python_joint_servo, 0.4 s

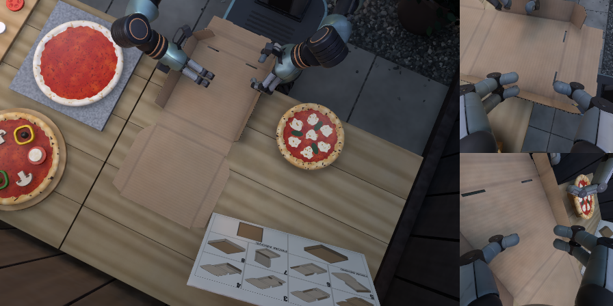R joints 31 -7 68 39 -102 -61, 546 -20 79, -13 69 -71, 36 70 61, 50, tips 0 -34 131, 12 33 132, -12 33 131. L joints 3 0 109 36 -95 20, 475 103 74, 22 -58 -78, -97 -23 -10, 50, tips 0 34 131, 12 -33 132, -12 -33 132. Torso joints 739. Base. Camera 853 206 1086, -14 -7 -99, -44 90 0
right.servo_j([0.535, -0.120, 1.183, 0.685, -1.775, -1.058])
right.gripper.move(0.050)
right.move_thumb(0.000, -0.034, 0.131)
right.move_index(0.012, 0.033, 0.132)
right.move_middle(-0.012, 0.033, 0.131)
left.servo_j([0.052, 0.001, 1.902, 0.622, -1.657, 0.348])
left.gripper.move(0.050)
left.move_thumb(0.000, 0.034, 0.131)
left.move_index(0.012, -0.033, 0.132)
left.move_middle(-0.012, -0.033, 0.132)
torso.move(0.739)
base.move(0.000, 0.000, 0.000)

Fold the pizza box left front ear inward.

right.servo_j([0.626, -0.133, 0.975, 0.683, -1.700, -1.261])
right.gripper.move(0.049)
right.move_middle(-0.012, 0.033, 0.132)
left.servo_j([-0.072, 0.054, 2.031, 0.639, -1.580, 0.068])
